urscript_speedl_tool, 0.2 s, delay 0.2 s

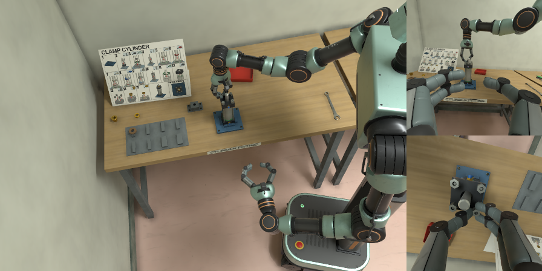R -28 1275 1051, 0 100 0, -92 0 -38, 2, tips 0 -10 146, 12 10 147, -12 8 147. L 92 1237 662, -16 -11 98, 99 0 16, 29, tips 0 24 129, 12 -23 131, -12 -23 131. Base. Camera 2317, -7 84 54, 100 9 0

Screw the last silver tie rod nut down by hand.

speedl(in_tool([0.002, 0.000, 0.001, 0.01, 0.00, 0.23]), a=5) # right
rq_move(255) # right
set_thumb([0.000, -0.040, 0.015]) # right
set_index([0.000, 0.026, 0.014]) # right
set_middle([0.000, 0.033, 0.012]) # right
speedl(in_tool([0.000, 0.000, 0.000, 0.00, 0.00, 0.00]), a=5) # left
rq_move(196) # left
set_thumb([0.000, 0.000, 0.000]) # left
set_index([0.000, 0.000, 0.000]) # left
set_middle([0.000, 0.000, 0.000]) # left
set_base([0.000, 0.000, 0.00])
